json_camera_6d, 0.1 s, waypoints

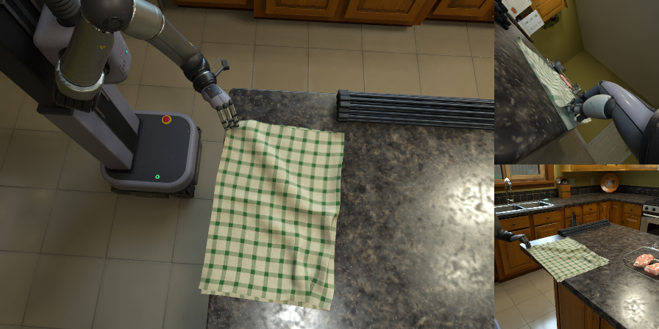R -37 -112 921, 36 78 52, 41 37 -84, 0, tips 15 40 105, 18 46 106, 3 40 106, -11 38 102. Camera 1767, 0 -33 -95
{"arm": {"position": [-0.037, -0.112, 0.921], "rotation": [0.841, -0.508, 0.187, 0.408, 0.367, -0.836], "gripper": 0.000, "thumb": [0.015, 0.040, 0.105], "index": [0.018, 0.046, 0.106], "middle": [0.003, 0.040, 0.106], "ring": [-0.011, 0.038, 0.102]}}

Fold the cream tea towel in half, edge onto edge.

{"arm": {"position": [-0.043, -0.113, 0.921], "rotation": [0.854, -0.485, 0.189, 0.344, 0.253, -0.904], "gripper": 0.000, "thumb": [0.020, 0.081, 0.075], "index": [0.015, 0.018, 0.092], "middle": [0.005, 0.026, 0.097], "ring": [-0.011, 0.038, 0.102]}}
